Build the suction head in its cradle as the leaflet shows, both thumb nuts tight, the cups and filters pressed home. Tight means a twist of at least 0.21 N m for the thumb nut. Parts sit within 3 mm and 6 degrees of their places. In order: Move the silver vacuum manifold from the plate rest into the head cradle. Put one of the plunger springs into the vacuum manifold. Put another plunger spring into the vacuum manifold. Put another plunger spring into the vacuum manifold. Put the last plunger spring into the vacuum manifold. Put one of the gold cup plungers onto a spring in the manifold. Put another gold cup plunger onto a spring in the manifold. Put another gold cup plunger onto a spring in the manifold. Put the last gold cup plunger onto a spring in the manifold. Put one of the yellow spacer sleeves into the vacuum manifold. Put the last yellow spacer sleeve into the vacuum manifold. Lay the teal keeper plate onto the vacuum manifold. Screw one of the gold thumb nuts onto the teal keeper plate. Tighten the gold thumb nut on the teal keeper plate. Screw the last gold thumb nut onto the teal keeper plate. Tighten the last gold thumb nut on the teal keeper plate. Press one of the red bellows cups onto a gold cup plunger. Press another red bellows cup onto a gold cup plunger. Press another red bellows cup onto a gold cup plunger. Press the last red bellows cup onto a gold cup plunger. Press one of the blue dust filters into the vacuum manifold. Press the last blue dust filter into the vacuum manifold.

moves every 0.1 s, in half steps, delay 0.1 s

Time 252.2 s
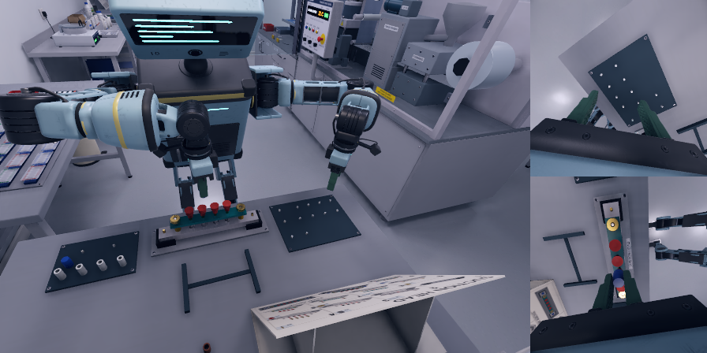C539 R465621379499600500462499592018e387564367 L561629405500600500454500411070e589583476

R598522527
R594534526
R587546524
R571560520
R552568515
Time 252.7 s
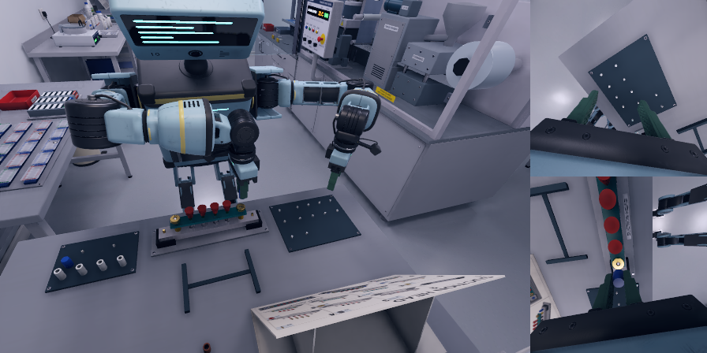C539 R491630387499600501462499592018e414568371 L561629405500600500454500411070e589584476

R529560507
R512544501
R502524499
hold
hold
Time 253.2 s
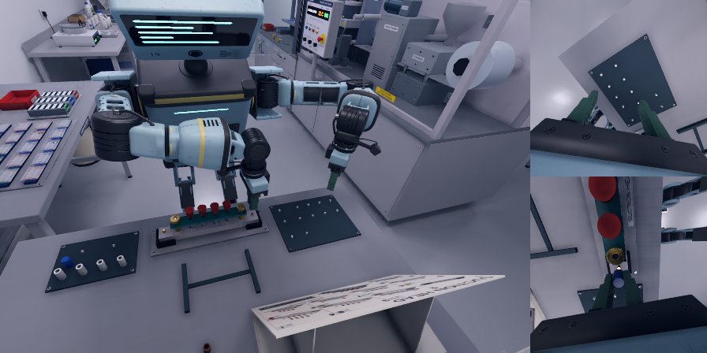C539 R497642388500600501462499592018e422576373 L561629405500600500454500411070e589584476

hold
hold
R500500500
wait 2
R500514500
R500526500
R500530502
R500526502
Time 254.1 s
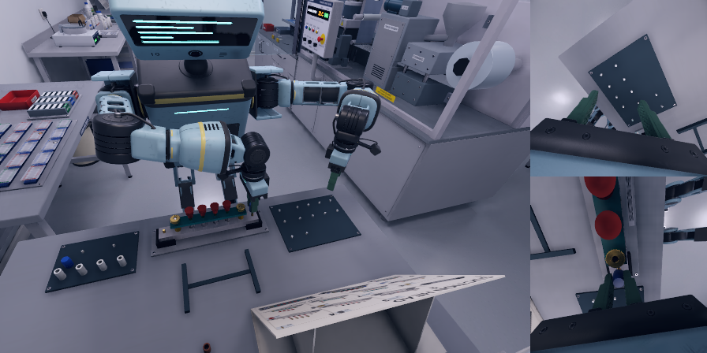C539 R497646388500600501462499592018e422577373 L561629405500600500454500411070e589584476

R500522500
R500516500
R500510500
hold
hold
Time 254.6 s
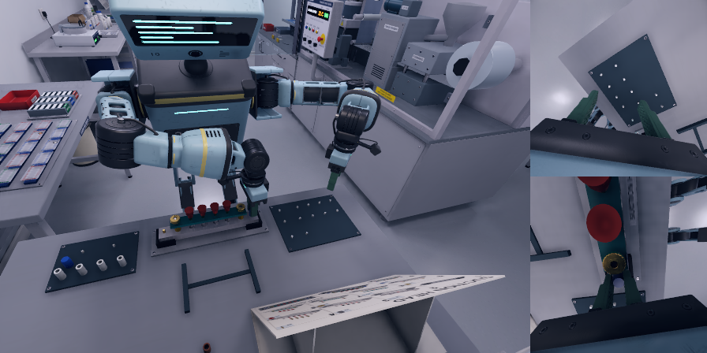C539 R497650388500600501462499592018e423580373 L561629405500600500454500411070e589584476

hold
R500506500
R500512500
R500516500
R500520500
R500520500
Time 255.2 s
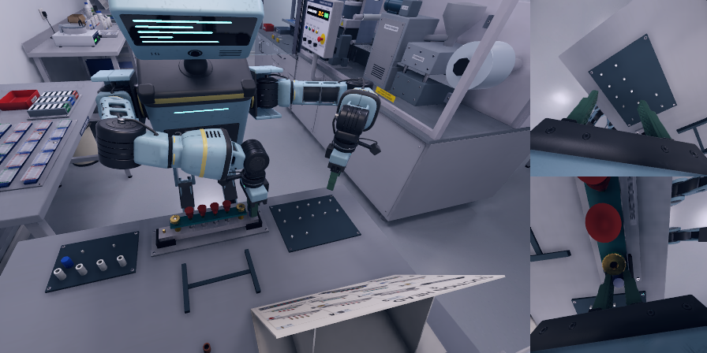C539 R497651388500600500462500593018e423581373 L561629405500600500454500411070e589584476

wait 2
R500508500
R500500500
R500498500
hold
R500496500
hold
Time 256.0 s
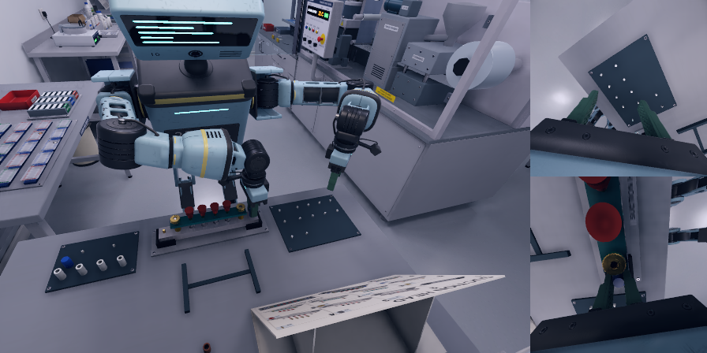C539 R497651388500600500462499593018e423581373 L561629405500600500454500411070e589584476

R500496500500500500516
hold
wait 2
R500502500
hold
hold
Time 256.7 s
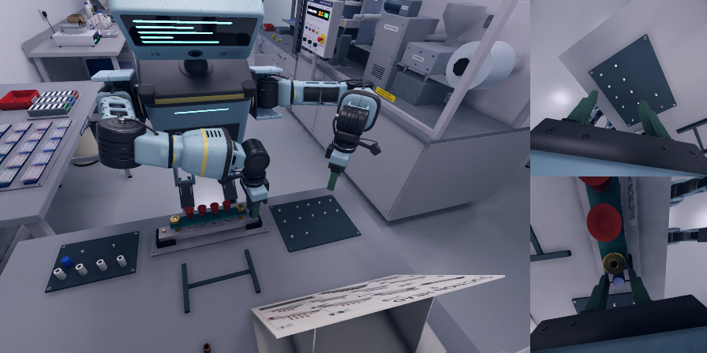C539 R497650388500600500462499593034e423580373 L561629405500600500454500411070e589584476

hold
R500476500e496482501
R500448500e493466502
R500426500e491458504
R496422499e489458503
R473434491500496500500
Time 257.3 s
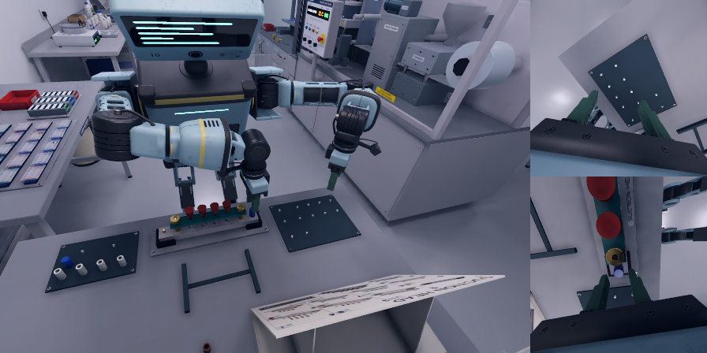C539 R496641388500600500462500592034e422574373 L561629405500600500454500411070e589584476

R445454482500490500500
R419472471500486500500
R404484465500484500500
R396492463502484500500
R395496465502484500500
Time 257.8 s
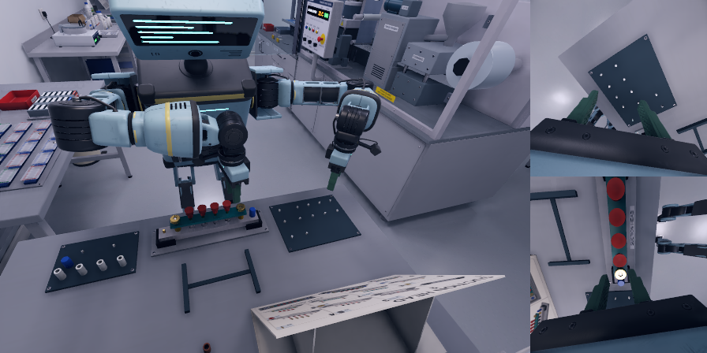C539 R480629382500600500453500588034e404568368 L561629405500600500454500411070e589584476

R395500465501484502500e390500493
R396504463500484502500
R394506463500484502500
R393508464501484502500
R395510465500484500500
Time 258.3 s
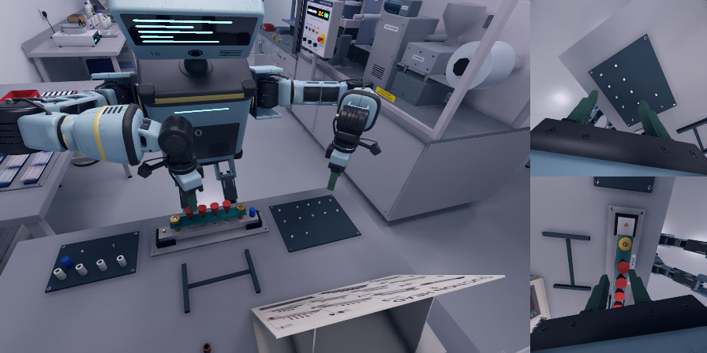C539 R451629372500600500440500580034e374570367 L561629405500600500454500411070e589584476

R396512463500484500500e396516529
R396514463500484502500e402516535
R398514464500484502500e410522539
R397518465501482502500e414522544
R398518464500484500500
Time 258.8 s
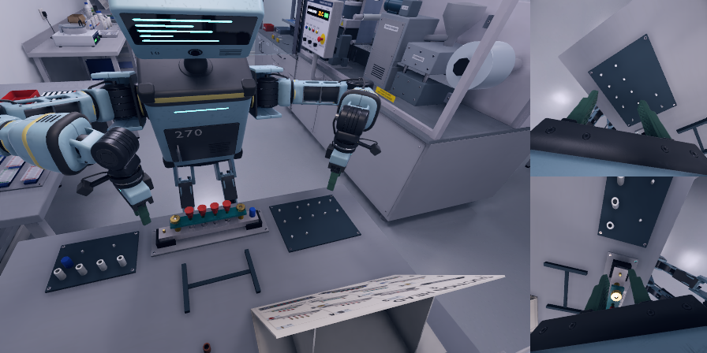C539 R422632362500600500428500570034e346576375 L561630405500600500454500411070e589583476

R396520463500484500500
R397524465500484502500
R398528464500484502500
R400532464500484502500
R407538468500484502500
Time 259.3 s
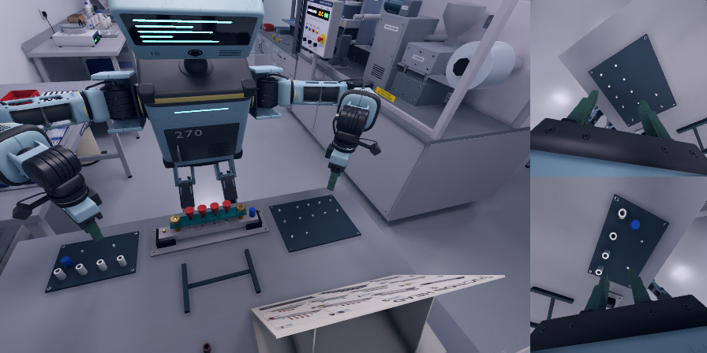C539 R394639352500600501418500557034e326583389 L561629405500600500454500411070e589584476

R418544473500484500500
R443542479500488500500e482510522
R470536488500492502500e491502510
R489520495
R496506499
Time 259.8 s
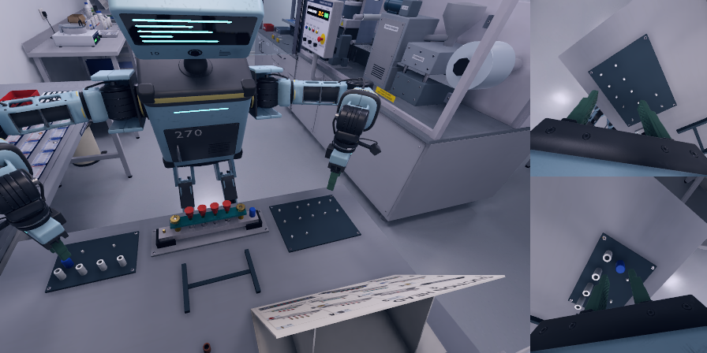C539 R375649345500600501412499547034e319587397 L561629405500600500454500411070e589584476

R500500500
hold
hold
hold
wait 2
R500520502
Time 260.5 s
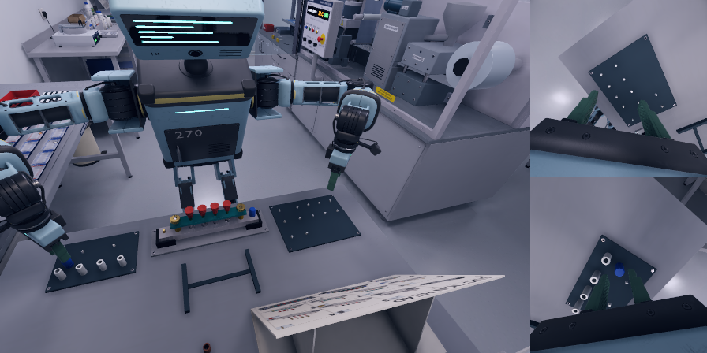C539 R375650345499600501411499546034e319587397 L561629405500600500454500411070e589584476

R501540504
R500544502
R500538500
R500522500
R500506500498500500500
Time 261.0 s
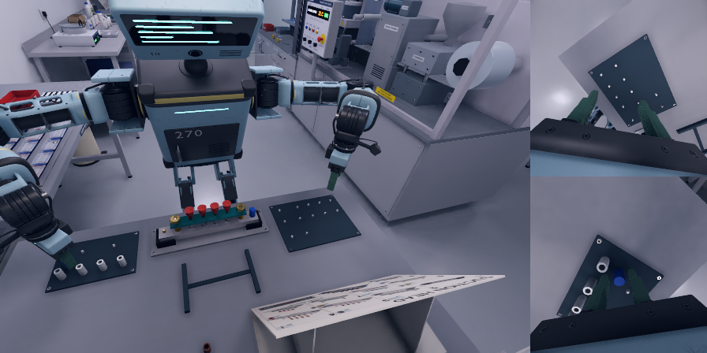C539 R375660346499600501411499547034e320589396 L561629405500600500454500411070e589584476

hold
hold
R500500500500500500466
hold
hold
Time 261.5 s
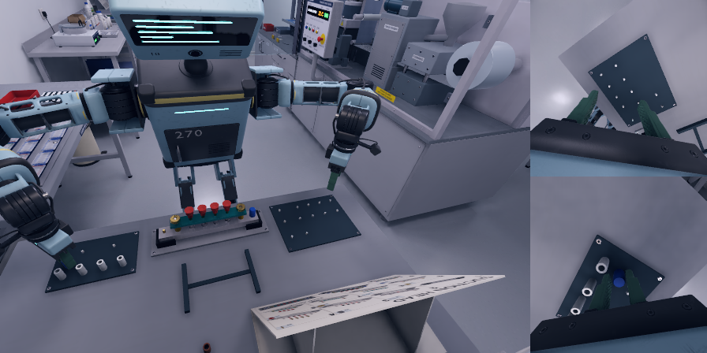C539 R375660346500600500411500547020e319590396 L561629405500600500454500411070e589584476

hold
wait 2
R504476501500504500500
R511452505500508500500
R539440516500516500500
R572442527500524498500
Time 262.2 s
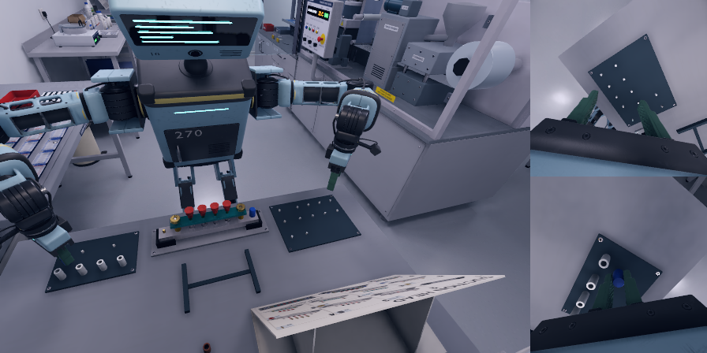C539 R376655346500600500413500549018e319589397 L561629405500600500454500411070e589584476

R591452533500528500500e533476461
R598466537502528500500e545472452
R602474538502528499500
R601482540500528498500
R601488540500530500500
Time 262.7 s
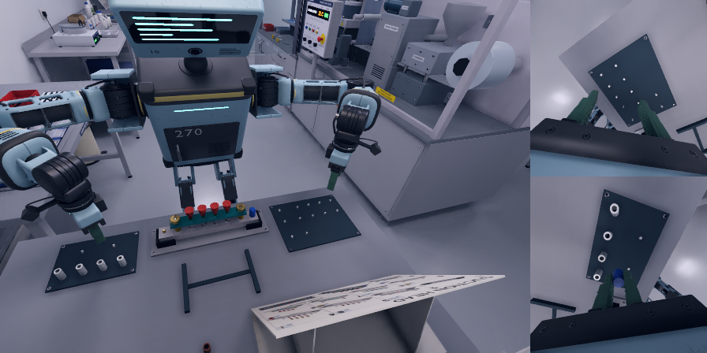C539 R400643355500600500428500569018e329583386 L561629405500600500454500411070e589583477

R601490540500530500500e575478447
R599494540500528498500
R592500536500524498500
R570508526500520498500
R545512518500514498500
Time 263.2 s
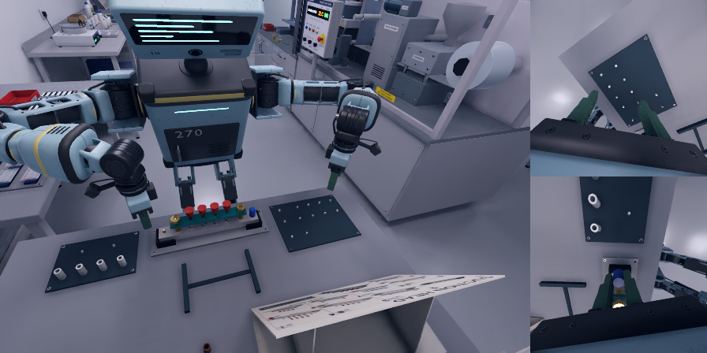C539 R427641366500600500448500586018e350579372 L561629405500600500454500411070e589583476

R521508507
R506502501500502500500
hold
hold
hold
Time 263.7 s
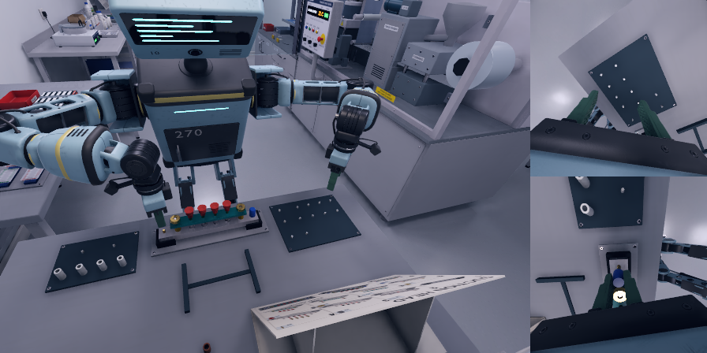C539 R433642369500600500454500589018e356579369 L561629405500600500454500411070e589583476

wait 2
R500514500
R500526502
R500530502e500508498
R500526500
R500522500
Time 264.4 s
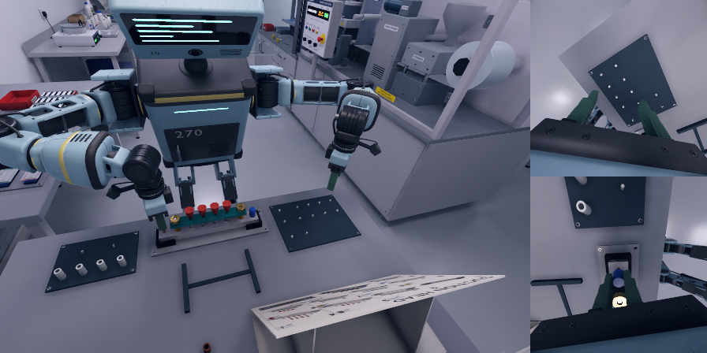C539 R433647369500600500454500589018e357581369 L561629405500600500454500411070e589583476

R500516500
R500510500
hold
hold
hold
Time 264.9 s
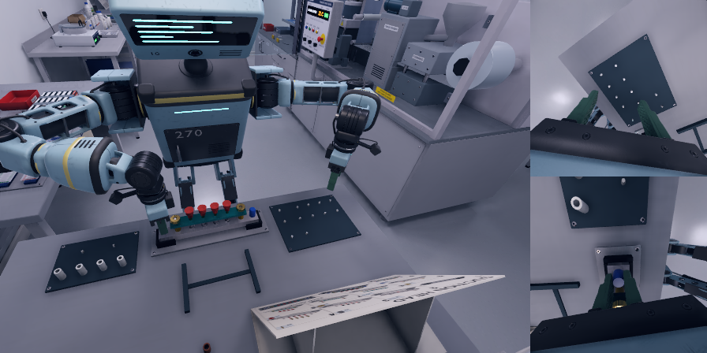C539 R433650369500600500454500589018e357583369 L561629405500600500454500411070e589584476

R500506500
R500512500
R500516500
R500520500
R500520500
R500520500
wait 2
R500508500
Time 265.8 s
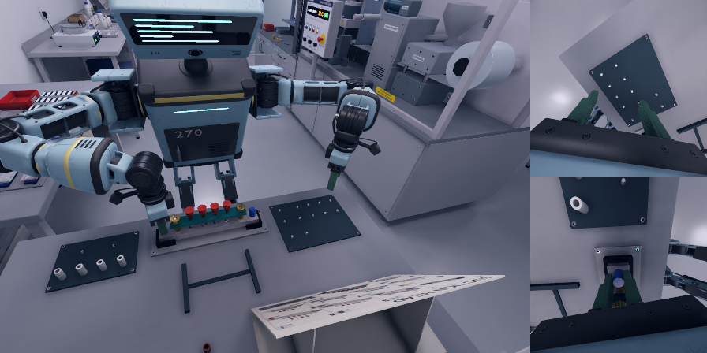C539 R433651369500600500454500589018e357583369 L561629405500600500454500411070e589584476

R500500500
R500498500
hold
hold
hold
R500498500500500500516
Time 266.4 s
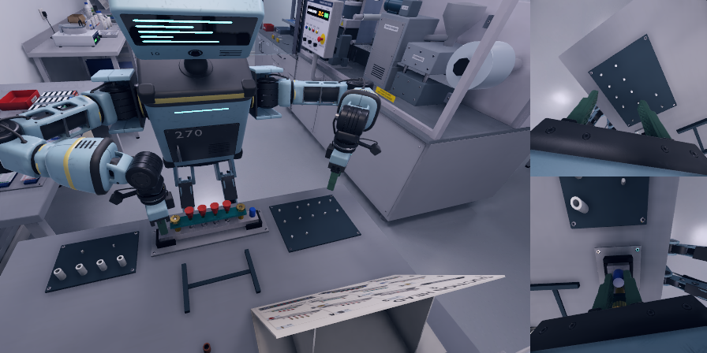C539 R433651369500600500454500589018e357583369 L561629405500600500454500411070e589584476

hold
hold
hold
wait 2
R498476500500500500536
R492452500
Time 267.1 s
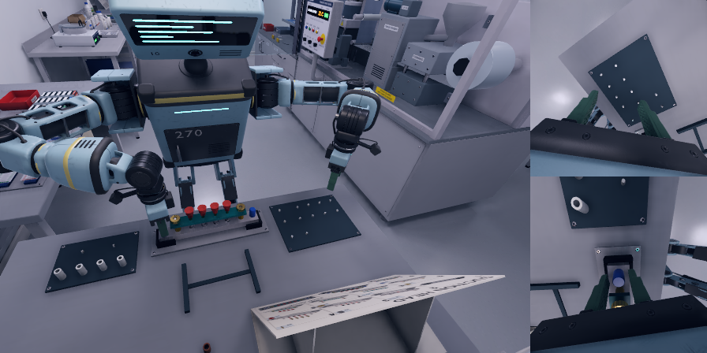C539 R433650369499600500454500589036e357583369 L561629405500600500454500411070e589584476

R466438497
R437434494e436470533
R415442493e418480545
R405456492e411496556
R403468492500500500500e412502562
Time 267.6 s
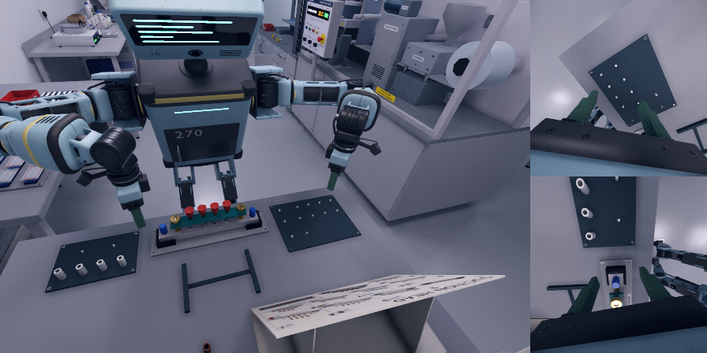C539 R418634368500600500454500589070e344577376 L561629405500600500454500411070e589584476

R409478493
R429486494
R452494496
R476498496
hold
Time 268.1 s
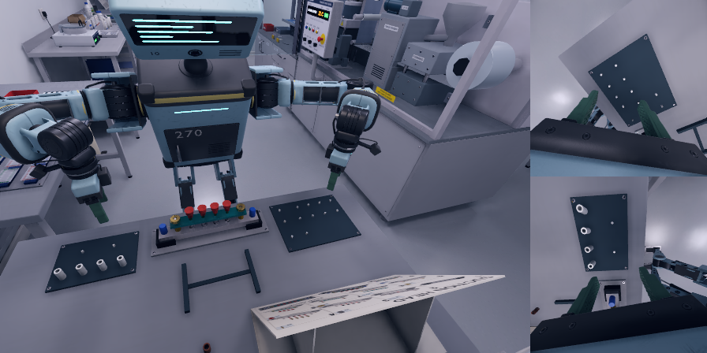C539 R398629366500600500454500589070e326579390 L561629405500600500454500411070e589584476

hold
hold
hold
hold
hold
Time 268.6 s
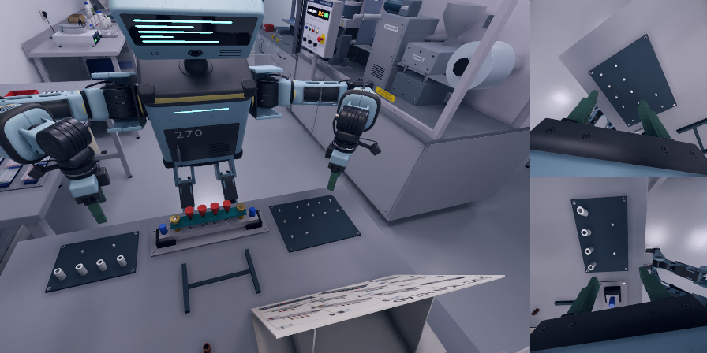C539 R398629366500600500454500589070e325579390 L561629405500600500454500411070e589584476

hold
hold
hold
hold
hold
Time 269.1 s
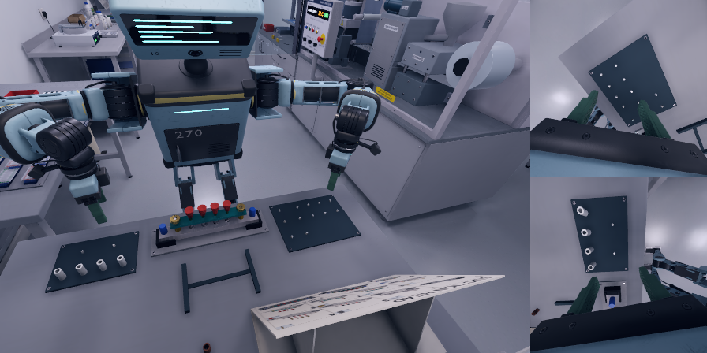C539 R398629366500600500454500589070e325579390 L561629405500600500454500411070e589584476

done
